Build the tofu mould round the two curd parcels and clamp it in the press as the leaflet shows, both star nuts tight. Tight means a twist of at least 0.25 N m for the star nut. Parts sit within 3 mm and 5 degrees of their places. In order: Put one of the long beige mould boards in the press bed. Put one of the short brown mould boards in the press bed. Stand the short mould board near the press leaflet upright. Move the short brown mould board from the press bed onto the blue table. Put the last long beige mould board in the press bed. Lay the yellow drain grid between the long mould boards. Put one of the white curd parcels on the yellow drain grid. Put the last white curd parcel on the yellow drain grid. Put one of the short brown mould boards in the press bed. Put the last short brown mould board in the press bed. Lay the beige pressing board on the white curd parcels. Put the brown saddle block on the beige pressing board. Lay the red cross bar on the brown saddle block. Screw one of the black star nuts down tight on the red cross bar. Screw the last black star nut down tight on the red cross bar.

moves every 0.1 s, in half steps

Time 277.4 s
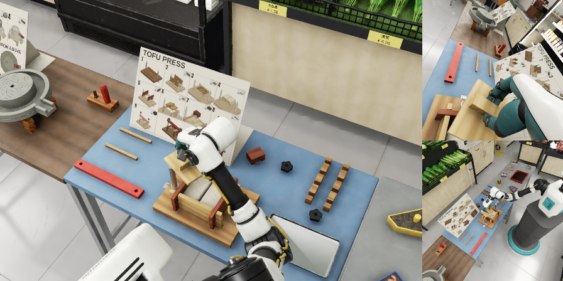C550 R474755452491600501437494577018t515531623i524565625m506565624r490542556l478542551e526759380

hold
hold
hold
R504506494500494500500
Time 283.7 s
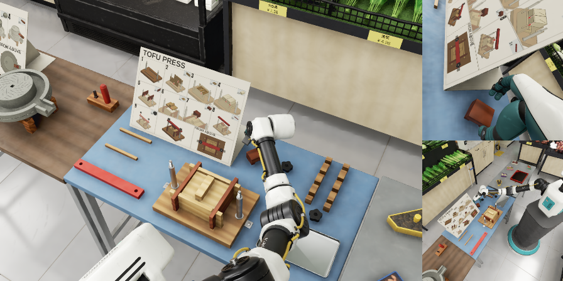C550 R526793491499600499457501590058t514510624i524584625m506583625r490540566l479539560e536744390

R494516500
hold
hold
hold
R498516498t501496500i500504500m500504500
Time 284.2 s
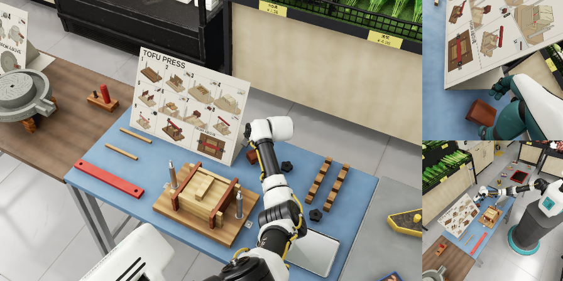C550 R526794491500600500457500590058t514510624i524584625m506583625r490540566l479539560e534745391

R500530498
R500534498
R502524498t500499500
R500514498
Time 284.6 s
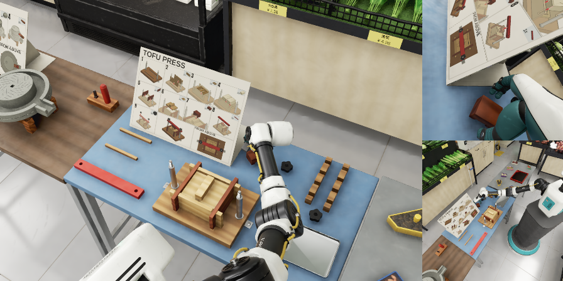C550 R526800491500600499457501590066t515506624i524587625m506587625r490540566l479539560e532745391

hold
R498500498
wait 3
Rt500512500i500488500m500488500
hold
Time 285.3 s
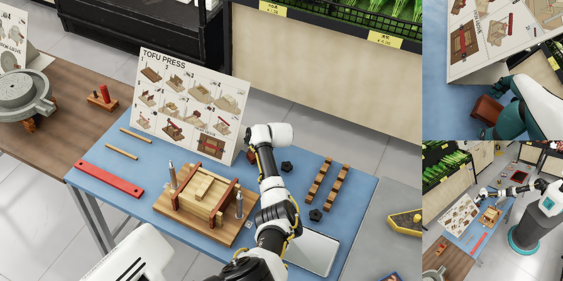C550 R526801491500600500457500590062t515508624i524585625m506585625r490540566l479539560e532745391

Rt500512500i500488500m500488500
Rt500510500i500489500m500493500
Rt500508500i500495500m500495500
Rt500498500i500498500m500495500
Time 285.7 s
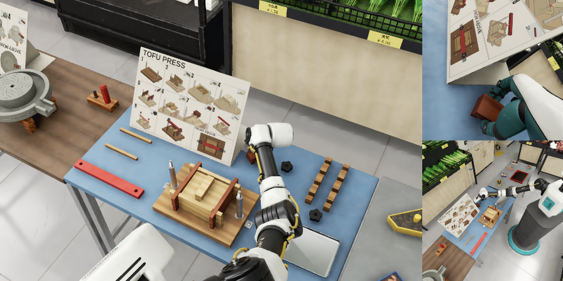C550 R526801491500600500457500590037t515520625i524572626m506573626r490540566l479539560e532745391

Rt500504499i500497499m500497499
Rt501516496i499492498m500493497r500501498l500501498
Rt502528492i499487497m500489496r500500497l501500497
Rt503529492i498487497m500488496
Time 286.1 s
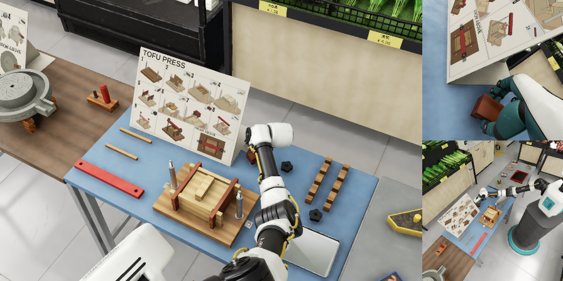C550 R526801491500600500457500590035t515521624i524571625m506571625r490540564l479539558e532745391

Rt503529492i498485497m499486496r500500497l501501497
R500496498i498485496m499486495r500500497l501500497
R498484498
R498468498r500500497l500500498
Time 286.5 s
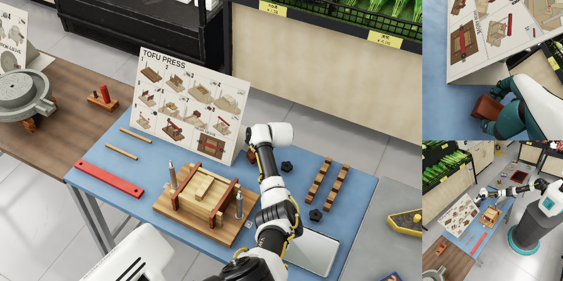C550 R526800491500600499457500590034t515521624i523571625m506571625r490540561l480539555e533745391

R494444492502506500500
R485418477500512502500
R470408459498520504500t502528492r500501498l500501498
R454414446498530504500
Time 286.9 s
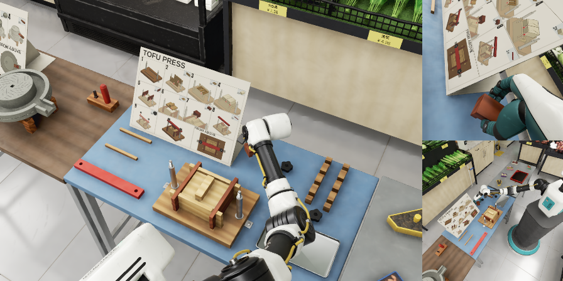C550 R523785487499600500464500593034t515521624i523570625m506571625r491540558l479540553e540747386

R443428433498538506500
R433440425498544506500m500487496r499501499l500501499
R428452417498548508500
R424464414500552508500
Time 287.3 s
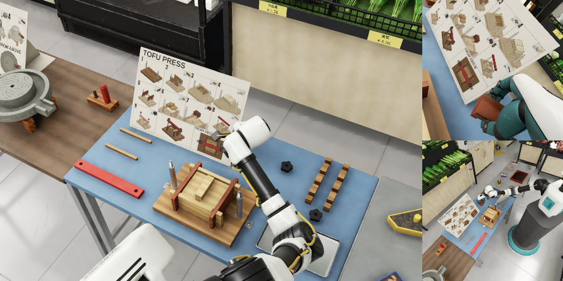C550 R510772472495600500493499600034t515521624i523570625m507571625r490541557l478541551e543753378

R424474412500554508500t503527492r500502499
R422486410500554508500
R424496412500552508500
R428504419500546506500
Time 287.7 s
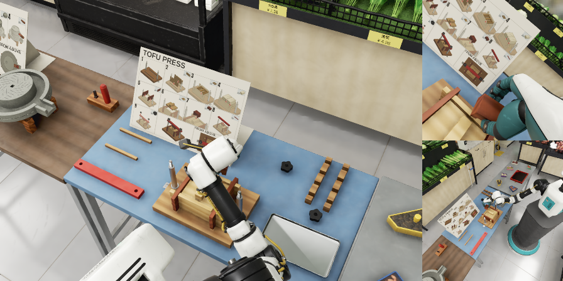C550 R495769454489599505531499595034t515521624i523570625m507571625r490543556l478541551e520767369

R441510435500536504500
R462518458500524502500i499487497
R479520479498512502500
R492512492498504500500
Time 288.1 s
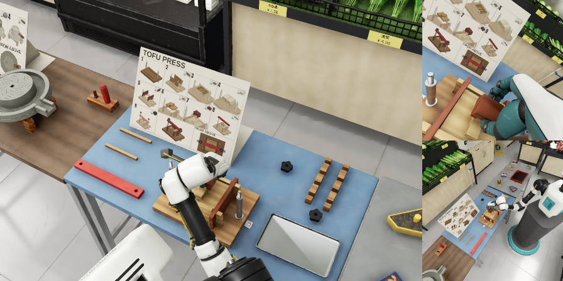C550 R486771445488599507549500587034t515521624i524570625m507571625r490543556l478541551e503772360

R496504496
Rt503525493m499487496
hold
R498502498m499488496
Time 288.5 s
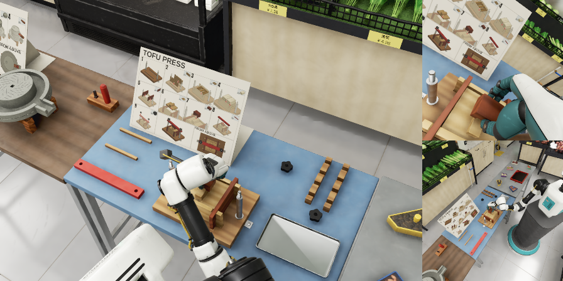C550 R486772445488599507549500587034t515521624i524570625m507571625r490543556l478541551e502772359

R498506496500502502500
R496512494
R496512496
R496508498
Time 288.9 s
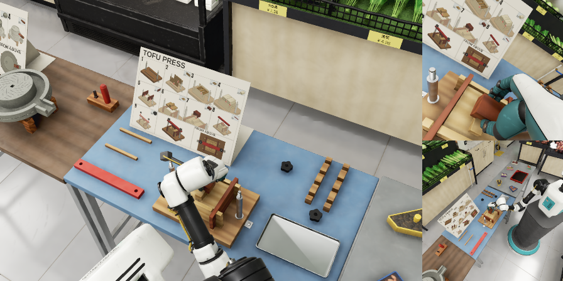C550 R486774444487599507550501587034t516521624i524570625m507571625r490543556l478541551e502773358

R496504500500500498500
R492504502496500494500
R490504504493500486500
R490506502491500484500
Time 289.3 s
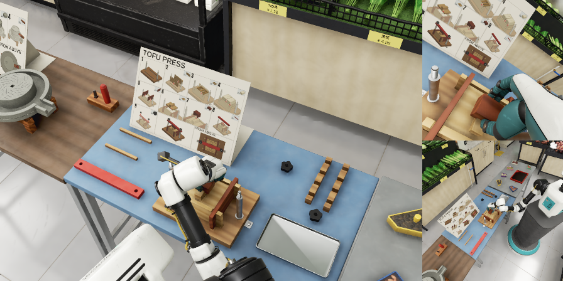C550 R485775445492600504550500587034t516521624i524571625m506571625r490543556l478541551e499772359

R494506500493500486500
R498506500494500490500
hold
hold
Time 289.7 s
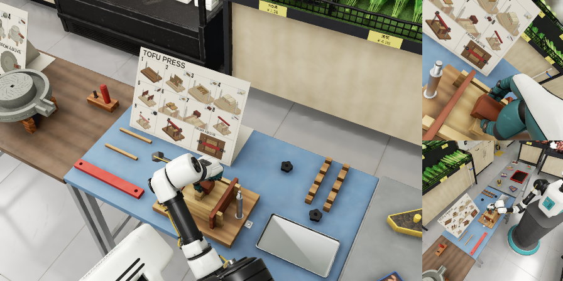C550 R484776445500600500550500587034t516521624i524571625m506571625r490543556l478541551e495771360

hold
Rt501515497i499492499m499493498
R498500498t500503500i500499500m500499500
Rt500498500i500502500m500502500
Rt500496500i500504500m500504500
Rt500493500i500508500m500508500r500499501l500499501
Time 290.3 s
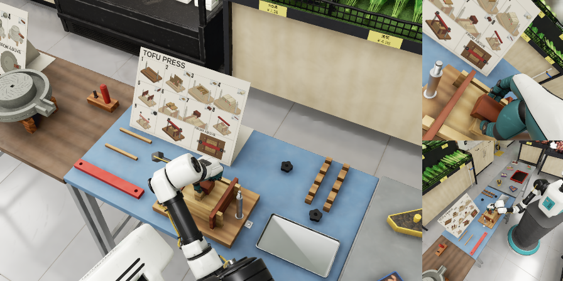C550 R484776445500600500550500587041t515518625i524574626m506574626r490543556l478541551e495771360

Rt500489500i500511500m500512500r500499502l501498503
Rt500492500m500509500r500498506l500498505
Rt500496500m500504500r500499504
Ri500501500r500499507
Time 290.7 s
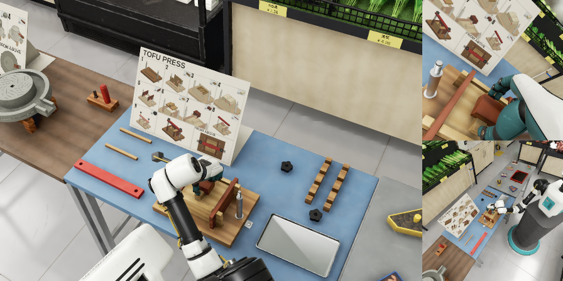C550 R484776445500600500550500587059t515509625i524584626m506584626r490541561l478539556e495771360

Rt500501500l501500502
R498492498
R496476500500502500500l500500502
R486460509l500500502
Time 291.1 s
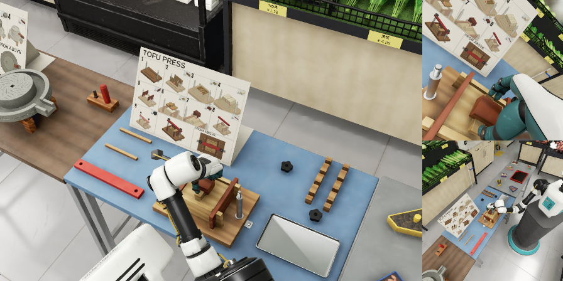C550 R484773445499600500551500586058t515510625i524583626m506583626r490541565l479539558e494770361

R463448528500506500500
R444442541500510500500
R442446543500510500500
R454460534500508500500l500500501
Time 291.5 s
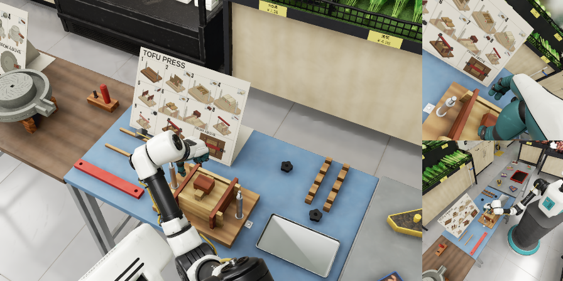C550 R474762453499600500556501583058t515510625i524583626m506583626r490541566l479539559e483761371

R469474525
R481486515502504500500
R492492508
hold
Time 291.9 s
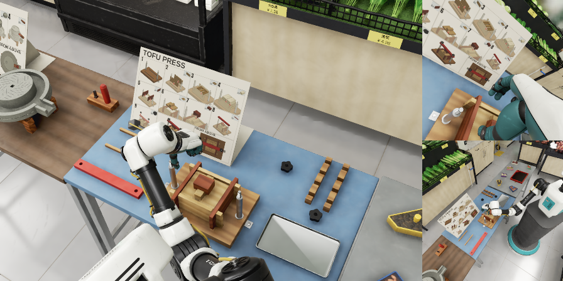C550 R470759457499600500558500582058t515510625i524583626m506583626r490541566l478539560e478757374

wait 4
R500502496
hold
hold
hold
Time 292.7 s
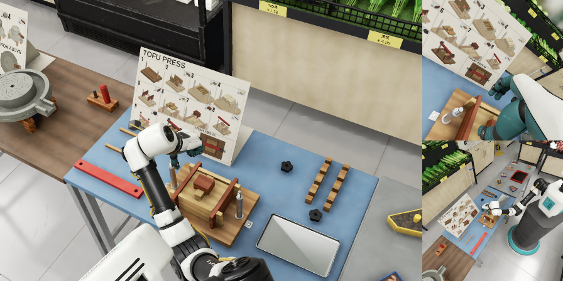C550 R471760456499600500558500582058t515510625i524583626m506583626r490541566l478539560e478757374

B502501502
B509507510
B519515521
B529522532
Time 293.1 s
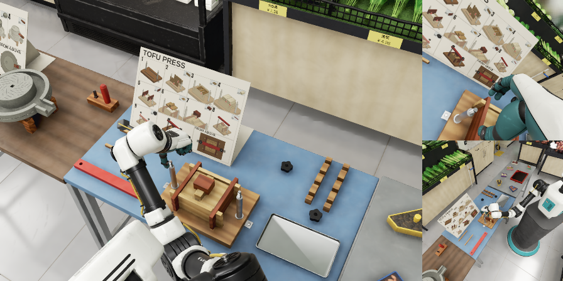C550 R459759458499600501554500584058t515510625i524583626m506583626r490541566l478539560e472757376

B536527540
B536529541
B533526537
B526520529
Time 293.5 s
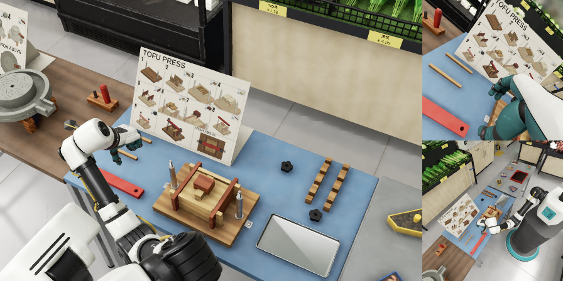C550 R426760463500600500545500589058t515510625i524583626m506583626r490541566l478539560e446757382

B516512518
hold
hold
hold
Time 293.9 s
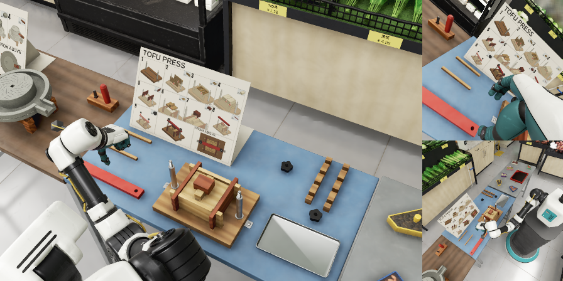C550 R418759462499600500543500590058t515510625i524583626m506583626r490541566l478539560e439757383

hold
hold
hold
hold
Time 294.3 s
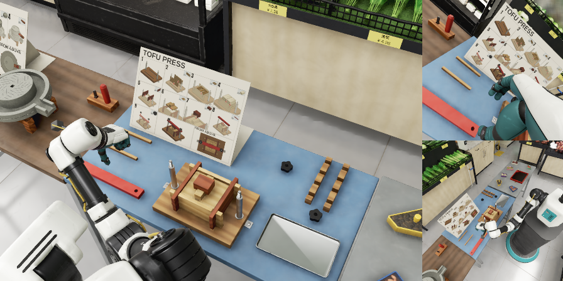C550 R417760463499600500543500590058t515510625i524583626m506583626r490541566l478539560e439757383

R488510505500502500500
R471524515500504500500
R453550524500506500500
R441574529500508500500
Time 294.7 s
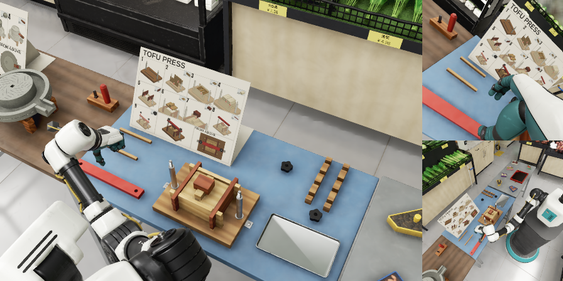C550 R412765466499600500545500589058t515510625i524583626m506583626r490541566l478539560e437755384

R443596529500508500500
R451608528502506500500
R469606519502504500500
R483596511
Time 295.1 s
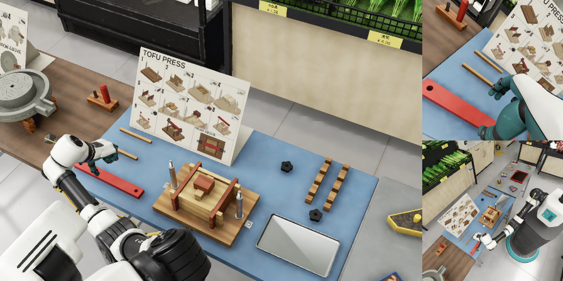C550 R402788472500600500549500587058t515510625i524583626m506583626r490541566l478539560e434753384

R494572504
R498548498
R500522496
R500508496
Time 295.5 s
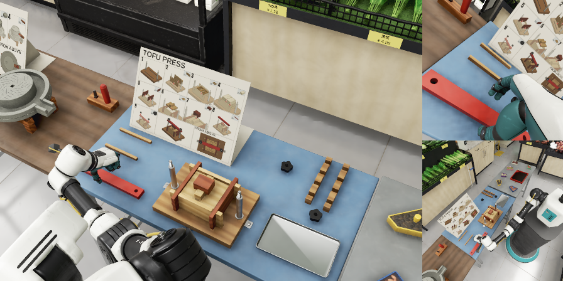C550 R401797472500600500549500587058t515510625i524583626m506583626r490541566l478539560e434753384

hold
hold
R500512498
R500526498
R500530498500502500500
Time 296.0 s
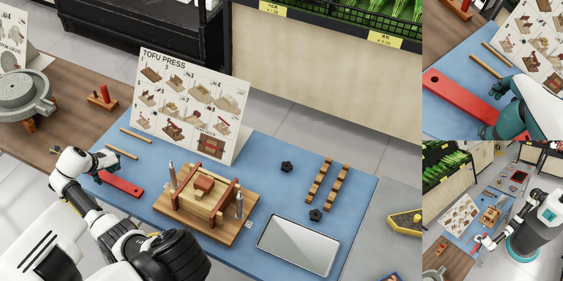C550 R401800472500600500549500587058t515510625i524583626m506583626r490541566l478539560e435754384

R500524498
hold
R500504498
hold
hold
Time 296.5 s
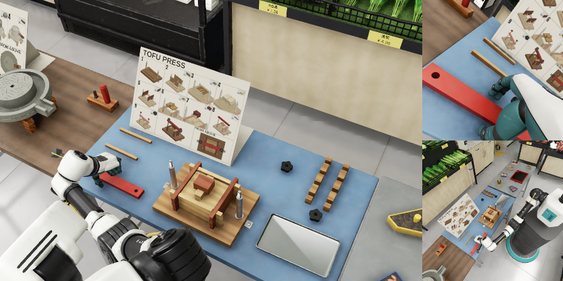C550 R401803472500600500550500587058t515510625i524583626m506583626r490541566l478539560e435753384

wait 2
Rt500511500i500488500m500488500
Rt500512500
Rt500511500i500488500m500487500
Rt500511499i500493499m500494499
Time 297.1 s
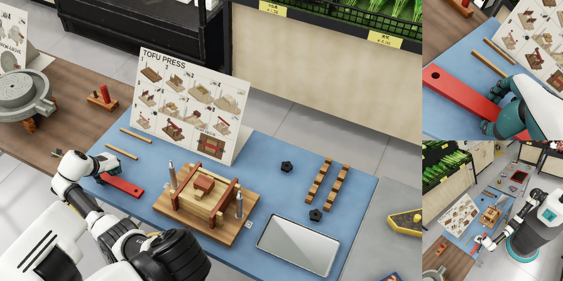C550 R401803472500600500550500587039t515519625i524573626m506573626r490541566l478539560e435753384

Rt500509500i500493500m500494500
Rt500499499i499498499m500498499
Rt501508498i499494499m500493498r500500499l501500499
Rt502520494i498489497m499489495r500500497l501500497
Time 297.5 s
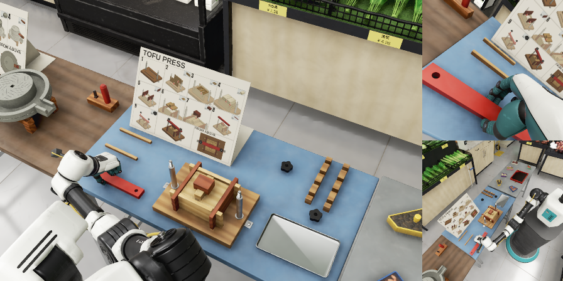C550 R401803472500600500550500587031t515522624i524568625m506568625r490541565l479539560e435753384

Rt503529491i498487496m499487495
Rr500500497
Rt502528491i499486496m500486495r500500497l501500497
R500496498
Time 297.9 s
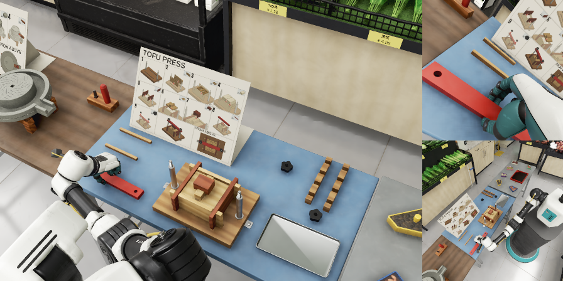C550 R401803472500600500550500587028t516524624i523567625m506567625r490541562l479539557e435753384

R500486498r500500497
R500472498r500500497l500500498
R500450496500498500500
R498422494500496500500
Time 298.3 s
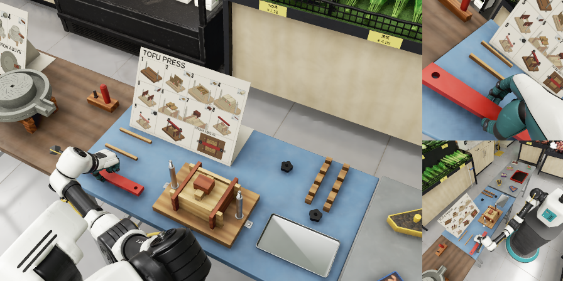C550 R401798472500600500550500587028t515524624i524567625m507567625r491540558l479539553e435753384

R498402490500492500500r499501498l500501498
R501392488500488500500
R503390482500484500500
R503392476500476500500
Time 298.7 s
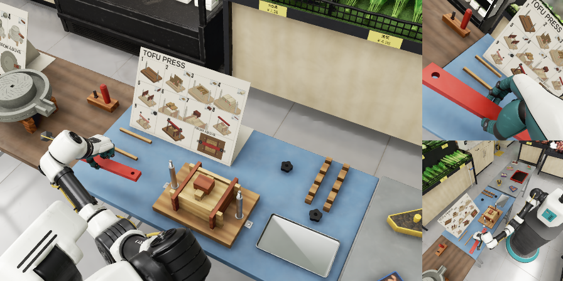C550 R401777470499600500542500591028t515524624i524567625m507567625r490541557l479540552e433753383

R501402470500472498500r500502499l500501499
R502418466500468498500
R499438470500472500500
R499460478500480500500
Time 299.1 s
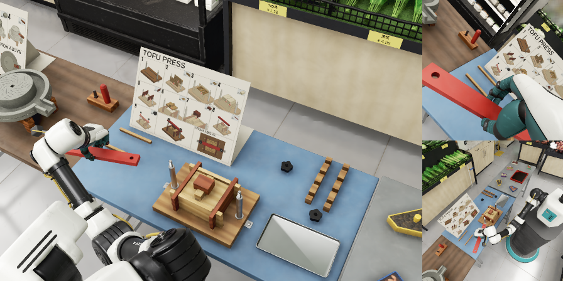C550 R402759464500600500522500597028t515524624i524567625m507567625r490543556l478541551e432753382

R501480488500488500500
R500492494
hold
hold
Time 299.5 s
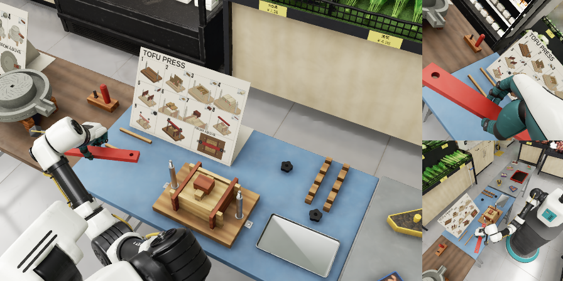C550 R402757463500600500517500599028t515524624i524567625m507567625r490543556l478541551e432753381

B497499496
B488496484
R502498496500500500500 B476492466
B465488450
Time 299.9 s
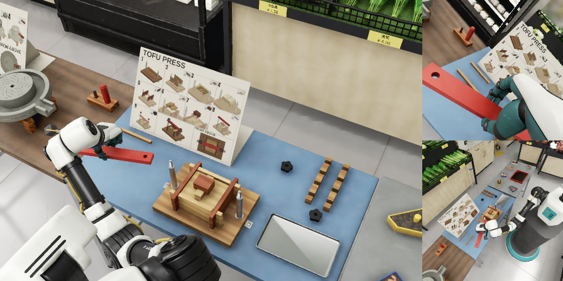C550 R418757462500600500524500597028t515524624i524567625m507567625r490543556l478541551e439753379

B457486439
B452485434
B452486433
B456487438
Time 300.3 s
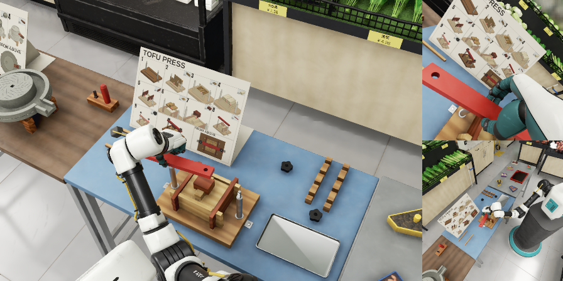C550 R465757452499600500542500591028t515524624i524567625m507567625r490543556l478541551e469753368

R496498500 B464489449
B475491465
Rt504528491l500501500 B488495482
hold
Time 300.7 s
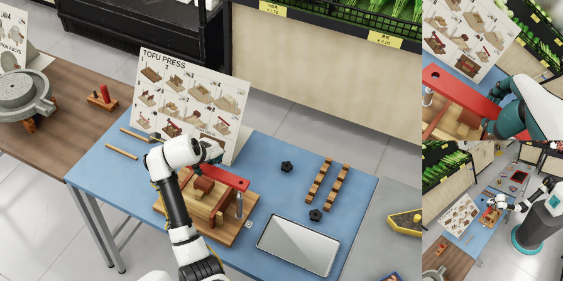C550 R485756445499600501550500587028t515524624i524567625m507567625r490543556l478541551e485753359

hold
hold
hold
hold
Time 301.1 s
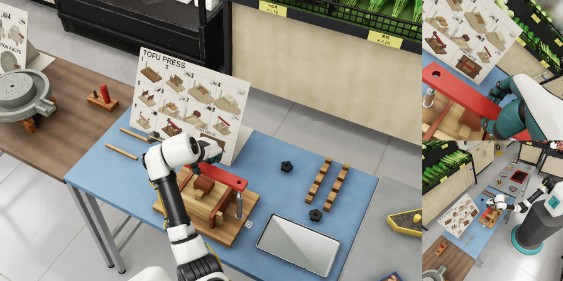C550 R484757446500600500549500587028t516524624i524567625m507567625r490543556l478542551e485753359

hold
hold
R500508496
R500518492
R500524492
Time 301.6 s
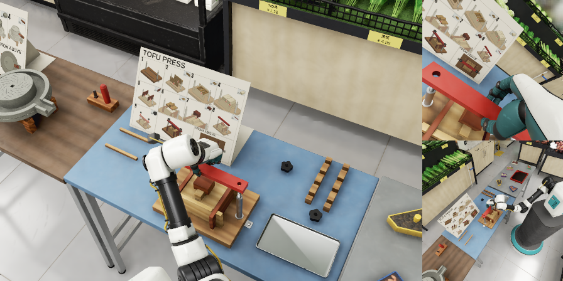C550 R484758445500600500549500587028t516524624i524567625m507567625r490543556l478542551e485754358

R500520492
R500512494
hold
R498500498
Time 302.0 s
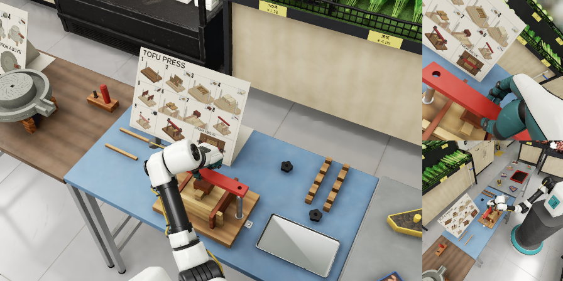C550 R485762445500600500549500587028t516524624i524567625m507567625r490543556l478542551e486755357

hold
R498498500
R498498502
R498498504498498498500
R498504502
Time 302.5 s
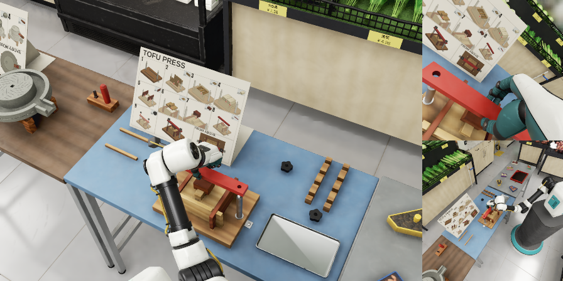C550 R484761446500600499549500587028t516524624i524567625m507567625r490543556l478542551e485755357

R498508500500500500500
R498510498
R498508498t502528491
R498508496
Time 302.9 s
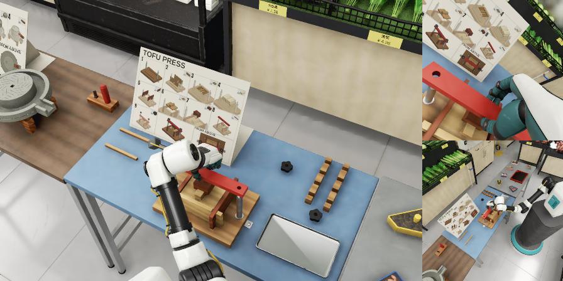C550 R484764446500600500549500587028t516524624i524567625m507567625r490543556l478542551e486755357

R498508496
R498508498
R498508500
R500506500
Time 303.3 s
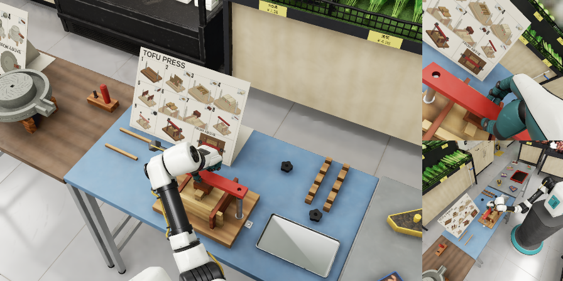C550 R484765446500600499549500587028t516524624i524567625m507567625r490543556l478542551e486756356

hold
hold
R498498498
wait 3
R498496498
hold
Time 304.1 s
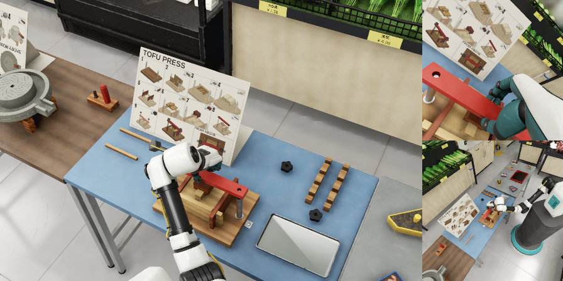C550 R484765446500600500549500587028t516524624i524567625m507567625r490543556l478542551e486756356

hold
hold
R498506498
R498512498
R498518498
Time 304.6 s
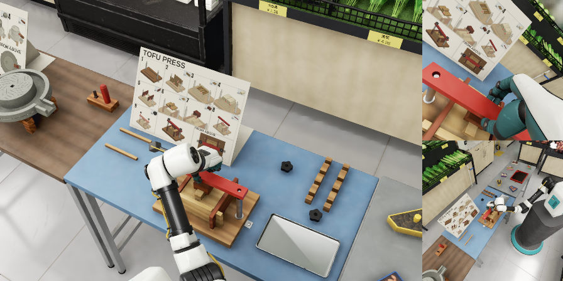C550 R484767446500600500549500587028t516524624i524567625m507567625r490543556l478542551e486757356

R498518498
R498516498
R498512498
R498508498
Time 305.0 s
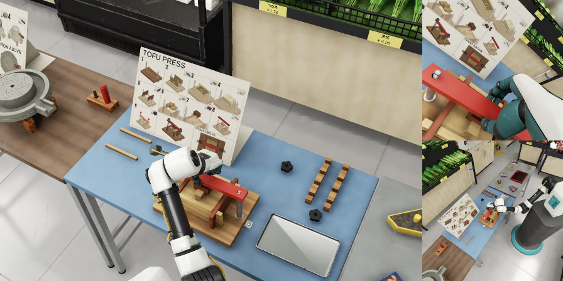C550 R484770445500600500549500587028t516524624i524567625m507567625r490543556l478542551e487758354

R498506498
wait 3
Rt501515497i499493499m499493498
Rt500499500i500499500m500499500
R498500498t500498500i500502500m500502500
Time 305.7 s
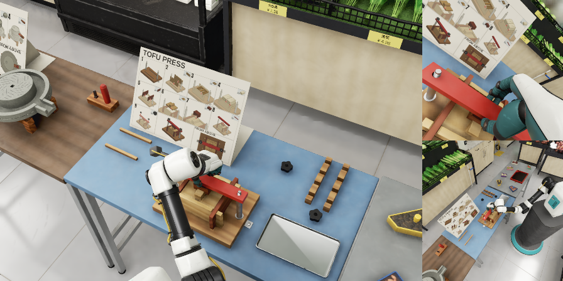C550 R484771445500600500549500587030t515523624i524568626m506567626r490543556l478542551e487758354

Rt500496500i500504500m500504500
Rt500491500i500511500m500511500r500499502l500499501
Rt500487500i500514500m500515500r500497503l501497503
Rt500492500i499510500m500511500r500498506l501498506
